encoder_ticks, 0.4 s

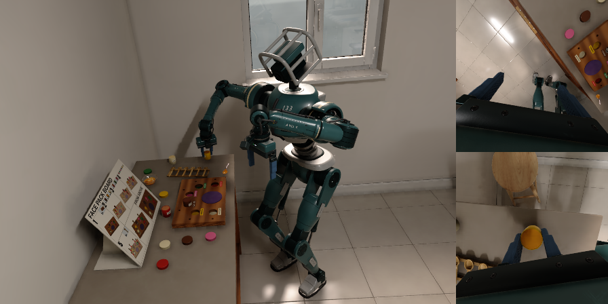R joints 41 90 -67 123 -114 81 145, 289 -443 46, -7 -25 -97, -96 29 0, 38. L joints 116 52 -93 88 106 -108 39, 469 299 351, 0 0 -100, 0 -100 0, 110. Torso joints 375. Base. Camera 1138 1156 1017, -46 -75 -47, -82 57 -9
2512,3071,1290,3451,749,2968,3702,38,3372,2639,990,3053,3256,819,2487,110,375,0,0,2048

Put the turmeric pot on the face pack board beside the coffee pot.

2599,2935,1333,3485,720,3104,3488,32,3372,2639,990,3053,3256,819,2486,110,375,0,0,2048
